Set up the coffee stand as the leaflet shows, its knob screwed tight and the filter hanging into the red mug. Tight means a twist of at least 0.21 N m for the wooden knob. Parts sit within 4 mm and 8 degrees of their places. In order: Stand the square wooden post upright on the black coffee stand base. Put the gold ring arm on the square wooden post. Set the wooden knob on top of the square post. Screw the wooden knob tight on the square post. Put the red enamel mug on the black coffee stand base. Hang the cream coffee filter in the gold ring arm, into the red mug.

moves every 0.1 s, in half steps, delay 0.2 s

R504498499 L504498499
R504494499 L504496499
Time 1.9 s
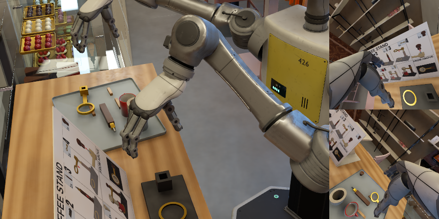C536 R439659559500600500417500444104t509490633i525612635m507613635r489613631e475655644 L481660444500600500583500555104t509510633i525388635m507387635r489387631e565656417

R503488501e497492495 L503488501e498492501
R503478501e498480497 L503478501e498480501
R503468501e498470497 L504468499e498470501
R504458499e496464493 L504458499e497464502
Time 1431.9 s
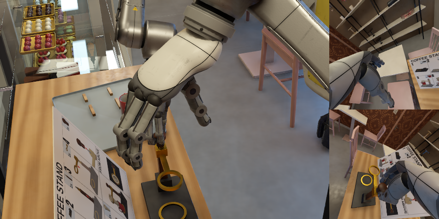C536 R483680471500600500473500404028t515528634i526572636m507572635r489544566e485583568 L491603374500600500583500556104t509510633i525388635m507387635r489387631e575600347

Rt500499500r500500504
Ri499501500r500500503
hold
hold
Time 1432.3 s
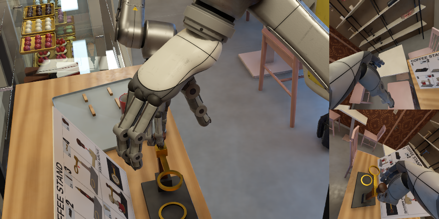C536 R483680471500600500473500404036t514524634i526576636m507576635r489544570e485583568 L491603374500600500583500556104t509510633i525388635m507387635r489387631e575600347

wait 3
Rt501504500i500496500m500497500
Rt501505500i500495500m500495500
Ri500495500
Rt501504500i500495500m500495500
Rt500499500i500499500m500499500
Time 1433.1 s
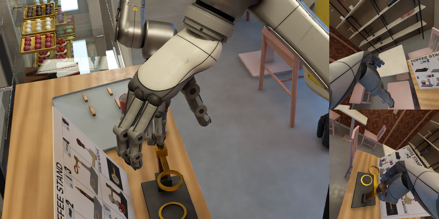C536 R483680471500600500473500404028t515529634i525572636m507572635r489544571e485583568 L491603375500600500583500556104t509510633i525388635m507387635r489387631e575600347

Rt500506499i500497499m500498499r500500499
Rt501515496i499493498m499494498r500500497
Rt502524493i499489497m499490496
Rt502522493i499490497r500500497
Rt502522493i498488497m500490496r500500497
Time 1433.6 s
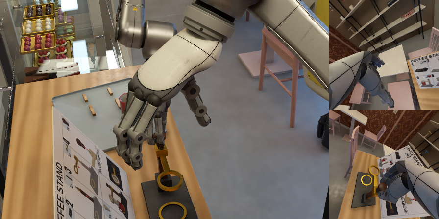C536 R483680471500600500473500404022t515531634i526569635m506569635r489544568e485583568 L491603375500600500583500556104t509510633i525388635m507387635r489387631e575600347

Rt501521494i498489497r500500497
Rt501519494i498490497m500491497r500500497
Rt501518495i499491497m500492497r500501497
Rt500509498i499495499m500496499r500500499
Rt500501500i500500501m500500499r500500502
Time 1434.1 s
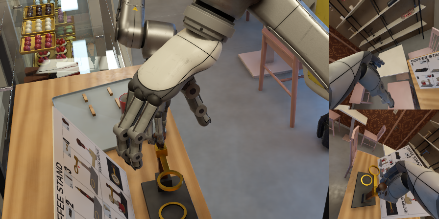C536 R483680471500600500473500404022t515531634i525569635m507569635r489544565e485583568 L491603374500600500583500556104t509510633i525388635m507387635r489387631e575600347

Rt500499500i500501500m500501500
hold
Ri500501499m500501500
Rt500500499i500502500m500501500
Rt499496500i500505500m500505500
Rt499495500i500506500m500506500r500499502
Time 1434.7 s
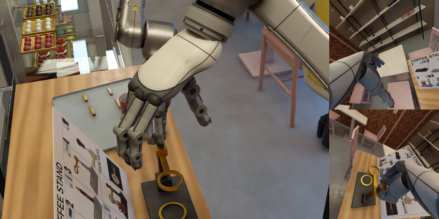C536 R483680471500600500473500404026t515529634i526571635m507571635r489544566e485583568 L491603374500600500583500556104t509510633i525388635m507387635r489387631e575600347

Rm500504500r500499504
Rt500499500r500500504
Rr500500503
hold
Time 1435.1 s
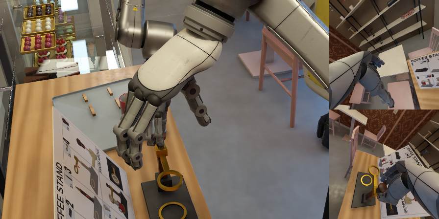C536 R483680471500600500473500404036t514524634i526577635m507576635r489543570e485583568 L491603374500600500583500556104t509510633i525388635m507387635r489387631e575600347

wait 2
Rt501503500i500497500m500497500
Rt501505500i500495500m500496500
Rm500496500
Rt501504500i500495500m500496500
Rt500499500i500499500m500499500
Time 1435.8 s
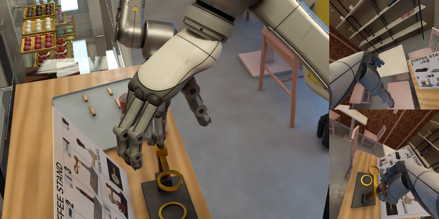C536 R483680471500600500473500404029t515528634i526573635m507573635r490543571e485583568 L491603374500600500583500556104t509510633i525388635m507387635r489387631e575600347

Rt500505499i500498500m500499500
Rt501514496i499495498m500495498r500501497
Rt502523493i498490497m500491496r500500497
Rt502522493r500500497
Rt502522493i499489497m499490497r500500497
Rt502521493r500500497
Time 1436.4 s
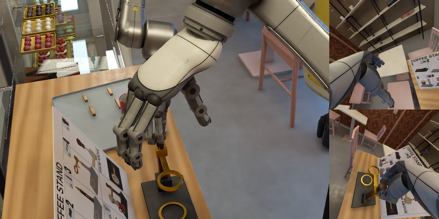C536 R483680471500600500473500404022t516532633i525570635m507570634r489544568e485583568 L491603375500600500583500556104t509510633i525388635m507387635r489387631e575600347

Rt502521493r500500497
Rt501521493r500501497
Rt501511497i499495498m500496498r500500499
Rt500501500i499500500m501500500r500500502
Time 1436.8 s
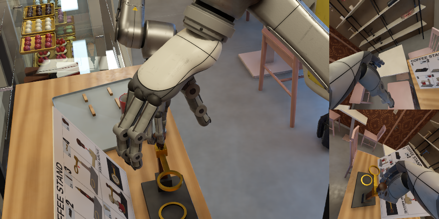C536 R483680471500600500473500404021t516532634i526569635m506569635r490544565e485583568 L491603375500600500583500556104t509510633i525388635m507387635r489387631e575600347

Rt500499500i500501500m500501500
Ri500501500m500501500
Rt500500499i500501500m500501500
Rt500500499i500501500m500501500
Rt500497500i500504500m500504500
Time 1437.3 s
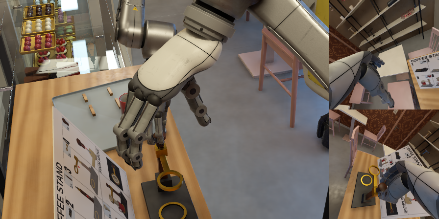C536 R483680471500600500473500404026t515529633i526571635m506571635r489544566e485583568 L491603374500600500583500556104t509510633i525388635m507387635r489387631e575600347

Rt499496500
hold
Rt500499500i500502500r500500502
Rt500500501m500501500r500500503
Ri500502500r500500504
Rt500499500m500501500
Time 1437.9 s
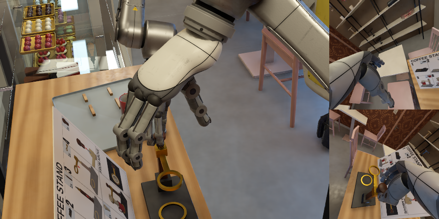C536 R483680471500600500473500404034t515526633i526575635m506575635r489544567e485583568 L491603374500600500583500556104t509510633i525388635m507387635r489387631e575600347

Rt500499500r500500502
Rt501504500i500497500m500497500
Rm500496500
Rt501505500i500496500
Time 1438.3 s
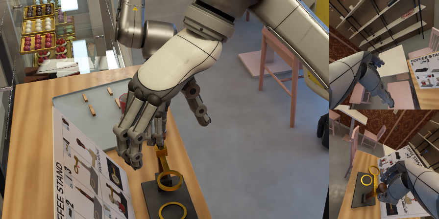C536 R483680471500600500473500404034t514526634i526576635m506576635r489544571e485583568 L491603374500600500583500556104t509510633i525388635m507387635r489387631e575600347

Rt501504500i500496500m500496500
Rt500499500i500496500m500496500
Rt500499500i500499500m501500500
Rt501508498i499499500m500498499r500500499
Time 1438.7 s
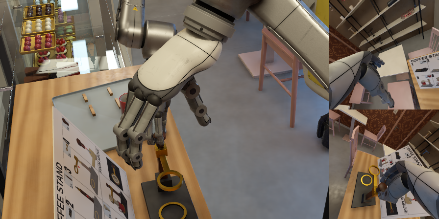C536 R483680471500600500473500404025t515529634i526571635m506571635r489544571e485583568 L491603375500600500583500556104t509510633i525388635m507387635r489387631e575600347

Rt501515496i499496499m500496498r500500497
Rt501511497i499497499
Rt501511498i499496499m500495499r500500497
Rt501513497i499494499m500494498r500500497
Rt501515496i499493498m500493498r500500497
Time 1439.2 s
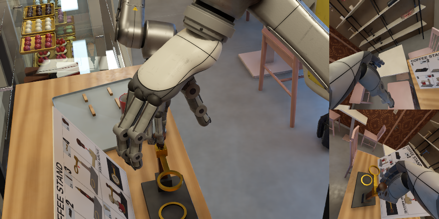C536 R483680471500600500473500404023t515531634i525570635m507571635r489544568e485583568 L491603375500600500583500556104t509510633i525388635m507387635r489387631e575600347

Rt501516495r500500497
Rt500508498i500497499m500496499r500500499
Rt500499500i500501500m500501500r500500502
hold
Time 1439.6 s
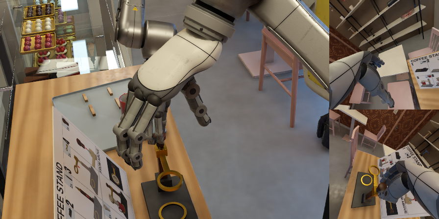C536 R483680471500600500473500404024t515531634i525570635m507570635r490544565e485583568 L491603375500600500583500556104t509510633i525388635m507387635r489387631e575600347

Ri500501500m500501500
Rt500499500i500501500m500501500
Ri500502500m500502500
Rt499496500i500504500m500505500
Rm500504500
hold
Ri500502500r500500502
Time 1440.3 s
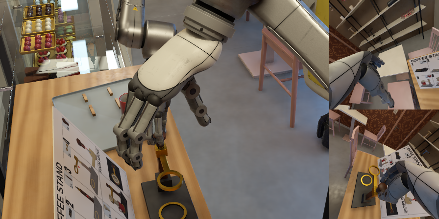C536 R483680471500600500473500404029t515528634i525573635m507573635r489544567e485583568 L491603374500600500583500556104t509510633i525388635m507387635r489387631e575600347

Rr500500503
Rm500501500r500500504
hold
hold
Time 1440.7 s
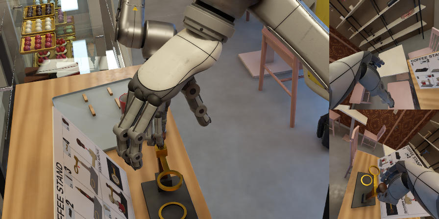C536 R483680471500600500473500404035t514525634i525576635m507576635r489544570e485583568 L491603374500600500583500556104t509510633i525388635m507387635r489387631e575600347

Rt501504500i500498500m500497500
Rt501505500i500496500m500496500
Rm500496500
Rt501504500i500496500m500495500
Rt500499500i500497500m500496500
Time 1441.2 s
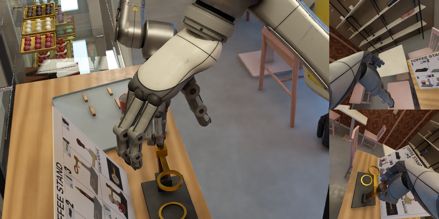C536 R483680471500600500473500404028t515529634i525573635m507573635r489544571e485583568 L491603375500600500583500556104t509510633i525388635m507387635r489387631e575600347

Ri500496500
Rt501508498i500499500m500498499r500500499
Rt501514497i499497499m500495498r500500497
Rt501513497
Rt501513497i499495499m499494498r500500497
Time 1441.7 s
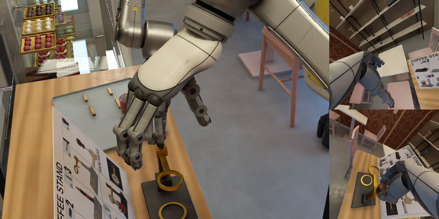C536 R483680471500600500473500404024t515530634i525570635m507570635r489544571e485583568 L491603374500600500583500556104t509510633i525388635m507387635r489387631e575600347

Rt501515496i499494498m499493497r500500497
Rt501515496r500500497
Rt501516496i499492498m500491497r500500497
Rt500508498i500496499m500496499r500500499
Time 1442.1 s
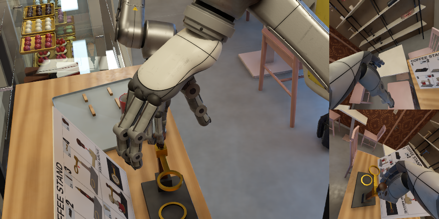C536 R483680471500600500473500404023t515531634i525570635m506570635r489544567e485583568 L491603375500600500583500556104t509510633i525388635m507387635r489387631e575600347

Rt500500499i500500501m500501500r500500502
Rt500499500i500501500
Ri500501500m500501500
Rt500499500i500502500m500501500
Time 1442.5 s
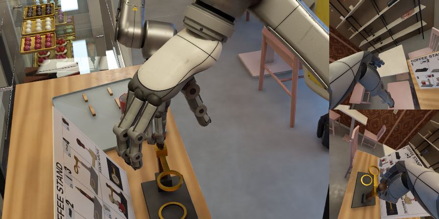C536 R483680471500600500473500404024t515530634i525570635m506570635r490544566e485583568 L491603375500600500583500556104t509510633i525388635m507387635r489387631e575600347

Ri500502500m500502500
Rt499497500i500504500m500504500
Rm500504500
hold
Rt500498500i500502500m500502500r500500502
Rr500500503
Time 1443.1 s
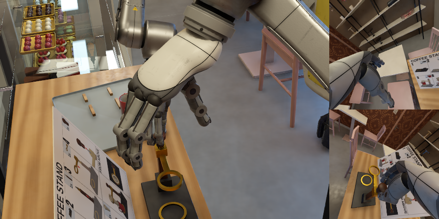C536 R483680471500600500473500404033t515526634i525575635m506575635r489544567e485583568 L491603374500600500583500556104t509510633i525388635m507387635r489387631e575600347

Rr500500503
Rr500500502
hold
Rt501503500i500497500m500497500r500500501
Rt501505500i500496500m500496500
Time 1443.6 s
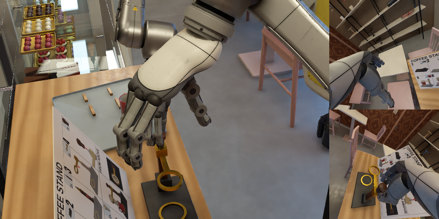C536 R483680471500600500473500404035t514525634i525576635m506576635r489544571e485583568 L491603374500600500583500556104t509510633i525388635m507387635r489387631e575600347

hold
Rt501504500i500496500m501496500
Rt500499500i500496500m501496500
Rt500505499i500499500m500499500
Rt501514496i500496498m499496498r500500497
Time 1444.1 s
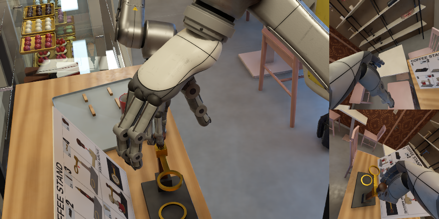C536 R483680471500600500473500404027t515529634i525572635m507572635r489544571e485583568 L491603375500600500583500556104t509510633i525388635m507387635r489387631e575600347

Rt502523493i499492497m499492496
Rt502522493i499491497m500491496r500500497
Rt502522493i498490497m500490496r500500497
Rt502521493r500500497
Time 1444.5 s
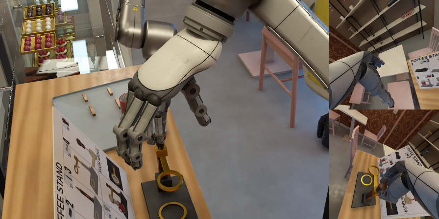C536 R483680471500600500473500404022t516532633i526570634m506570634r489544568e485583568 L491603375500600500583500556104t509510633i525388635m507387635r489387631e575600347

Rt501521493r500500497
Rt501521493r500500497
Rt501511497i500495499m500495499r500500499
Rt500501500i501500500m500499500r500500502
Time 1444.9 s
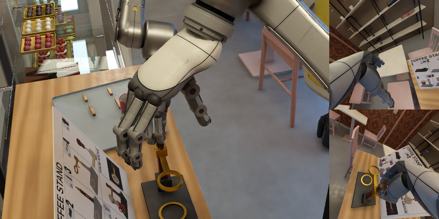C536 R483680471500600500473500404022t516532633i525570634m507570634r489544564e485583568 L491603375500600500583500556104t509510633i525388635m507387635r489387631e575600347

Rt500499500i500501500m500501500
hold
Rt500500499i499501500m500501500
Ri500502500m500501500
Rt500498500i500504500m500504500
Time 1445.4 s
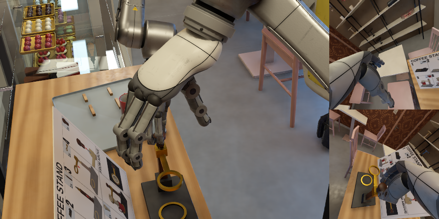C536 R483680471500600500473500404026t515529634i525571635m507571635r489544566e485583568 L491603374500600500583500556104t509510633i525388635m507387635r489387631e576600347

Rt500498500i500502500m500503500
Rt500498500
Rt500498500
Ri500501500m500501500r500500503
Rt500498501i500502501r500500504
Rm500502501
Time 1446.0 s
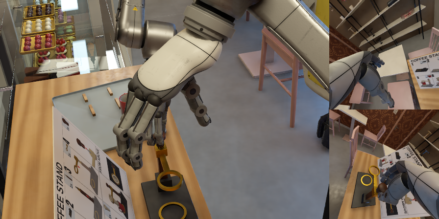C536 R483680471500600500473500404032t515527633i525574635m507575635r489544567e485583568 L491603374500600500583500556104t509510633i525388635m507387635r489387631e575600347

Ri500502501r500500502
Rt500503500i500498500m500498500
Rt501506500i500494500m500495500
Rm500495500
Rt501505500i500495500m500495500
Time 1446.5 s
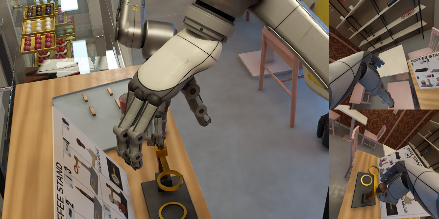C536 R483680471500600500473500404033t515526634i525575636m507575635r489544571e485583568 L491603374500600500583500556104t509510633i525388635m507387635r489387631e575600347

Rt500502499i500499499m500500499
Rt501511497i500495498m500496498r500500498
Rt502519494i499492497m500493497r500500497
Rt502522493i499490497m500491497r500500497
Rt502522493i498489497m500490497r500500497
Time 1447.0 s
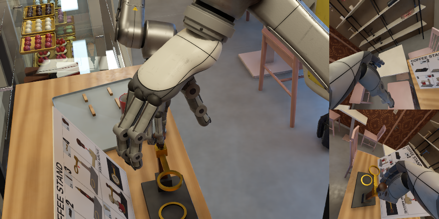C536 R483680471500600500473500404023t515531634i526570635m507570634r489544569e485583568 L491603375500600500583500556104t509510633i525388635m507387635r489387631e575600347

Rt502522493r500500497
Rt502522493r500500497
Rt502522493r500500497
Rt501520494m499492497r500501497
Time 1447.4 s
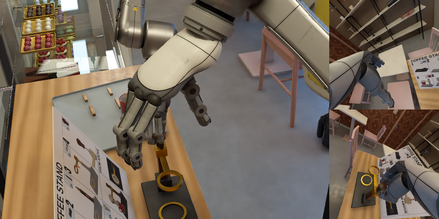C536 R483680471500600500473500404022t516532634i525569635m507570635r489544566e485583568 L491603375500600500583500556104t509510633i525388635m507387635r489387631e575600347

Rt501510498i499495499m500496499r500500499
Rt500500499i500499500m501500500r500500502
Rt500499500i500501500m500501500
Rm500501500
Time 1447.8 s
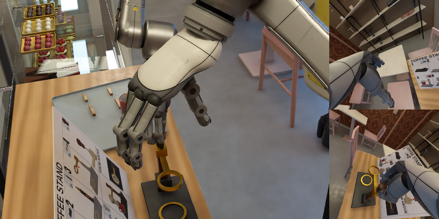C536 R483680471500600500473500404023t515531634i525569635m507570635r490544564e485583568 L491603375500600500583500556104t509510633i525388635m507387635r489387631e575600347

Rt500501500i500501500m500501500
Rt500500499i500502500m500501500
Rt499497500i500505500m500505500
Rt499496500i500504500
Rm500503500
Ri500501500m500501500r500499503
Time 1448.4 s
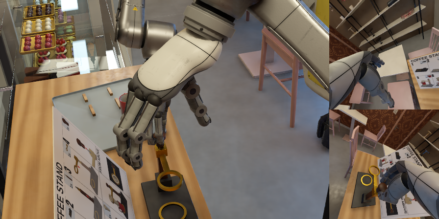C536 R483680471500600500473500404030t515528634i525573635m507574635r489544565e485583568 L491603375500600500583500556104t509510633i525388635m507387635r489387631e575600347

Ri500501500r500499504
Rr500500504
Ri500501500r500500503
Ri500501500
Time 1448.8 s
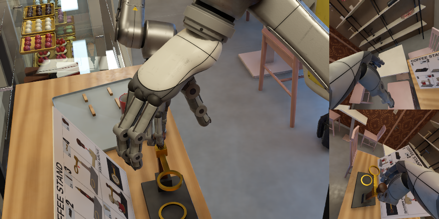C536 R483680471500600500473500404035t514525634i525575635m507576635r490543569e485583568 L491603374500600500583500556104t509510633i525388635m507387635r489387631e575600347

Rt500503500i500497500m500497500
Rt501504500i500496500m500495500r500500501
Ri500496500
Rt501504500i500496500m500495500
Ri500496500
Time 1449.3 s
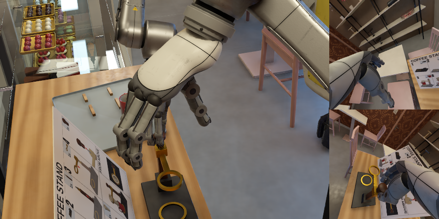C536 R483680471500600500473500404029t515528634i525573635m507573635r490543571e485583568 L491603374500600500583500556104t509510633i525388635m507387635r489387631e575600347

Rt500499500i500501500m500499500
Rt500507498i500498499m500497498r500500499
Rt501515496i499494498m499493497r500500497
Rt502520494i499491497m499491496
Rt501519495i499492498r500500497
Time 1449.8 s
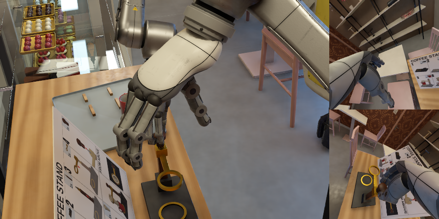C536 R483680471500600500473500404024t515530634i526570635m507570635r489543571e485583568 L491603374500600500583500556104t509510633i525388635m507387635r489387631e575600347

Rt501515496i499494498m500493497r500500497
Rt501514496i499494499m500493498r500500497
Rt501514496r500500497
Rt500514496r500500497
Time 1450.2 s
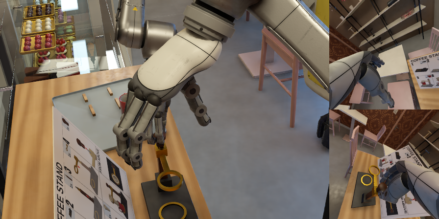C536 R483680471500600500473500404022t515531634i526569635m506569635r490543566e485583568 L491603375500600500583500556104t509510633i525388635m507387635r489387631e575600347

Rt500514496r500501497
Rt500507498i499497499m500496499r500500499
Rt500501500i500500499m500500499r500500502
Rt500499500i500501500m500501500
Ri500501500m500501500
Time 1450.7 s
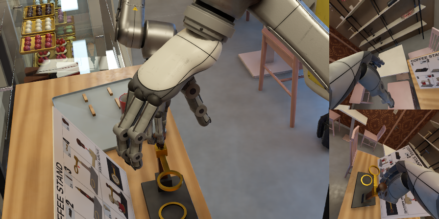C536 R483680471500600500473500404023t515531634i525569635m506570635r490544563e485583568 L491603375500600500583500556104t509510633i525388635m507387635r489387631e575600347

Rt500500499i500501500m500501500
Rt500499500i500501500m500502500
Rt499496500i500504500m500505500
Rm500504500
Ri500504500m500503500r500500501
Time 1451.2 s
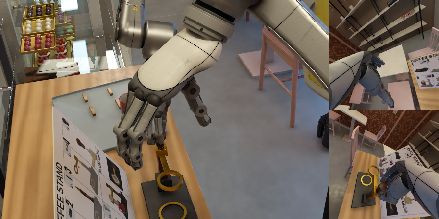C536 R483680471500600500473500404029t515528634i526572635m506573635r490544565e485583568 L491603374500600500583500556104t509510633i525388635m507387635r489387631e575600347

Rt500499500r500500503
Rm500501500r500500504
Rr500500504
Rr500500503
